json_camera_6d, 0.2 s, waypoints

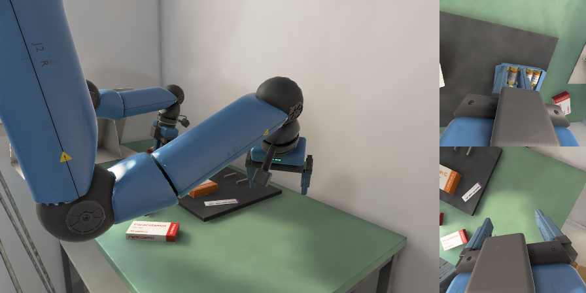R 122 76 683, 13 66 74, 96 9 -25, 94. L -212 41 1142, -26 93 26, -60 -37 71, 25. Base. Camera 405, 2 -96 -28
{"right": {"position": [0.122, 0.076, 0.683], "rotation": [0.239, -0.742, 0.626, 0.962, 0.095, -0.254], "gripper": 0.094}, "left": {"position": [-0.212, 0.041, 1.142], "rotation": [-0.754, -0.026, -0.656, -0.604, -0.366, 0.709], "gripper": 0.025}, "base": [0.000, 0.000, 0.000]}

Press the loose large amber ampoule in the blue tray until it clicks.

{"right": {"position": [0.122, 0.076, 0.684], "rotation": [0.239, -0.741, 0.627, 0.962, 0.095, -0.254], "gripper": 0.094}, "left": {"position": [-0.212, 0.036, 1.140], "rotation": [-0.754, -0.027, -0.656, -0.603, -0.365, 0.709], "gripper": 0.038}, "base": [0.000, 0.000, 0.000]}
